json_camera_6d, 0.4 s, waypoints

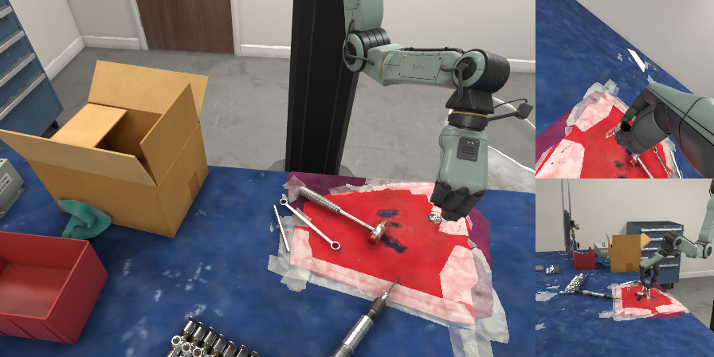R 366 58 712, 0 69 73, -26 70 -66, 5, tips 19 40 148, 21 74 149, 8 54 76, -14 51 68. Camera 681, 0 -69 -73
{"arm": {"position": [0.366, 0.058, 0.712], "rotation": [0.965, 0.191, -0.179, -0.262, 0.703, -0.662], "gripper": 0.005, "thumb": [0.019, 0.040, 0.148], "index": [0.021, 0.074, 0.149], "middle": [0.008, 0.054, 0.076], "ring": [-0.014, 0.051, 0.068]}}

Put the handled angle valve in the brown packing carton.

{"arm": {"position": [0.365, 0.027, 0.681], "rotation": [0.965, 0.191, -0.179, -0.262, 0.703, -0.662], "gripper": 0.000, "thumb": [0.023, 0.060, 0.142], "index": [0.024, 0.055, 0.142], "middle": [0.008, 0.054, 0.076], "ring": [-0.014, 0.051, 0.068]}}
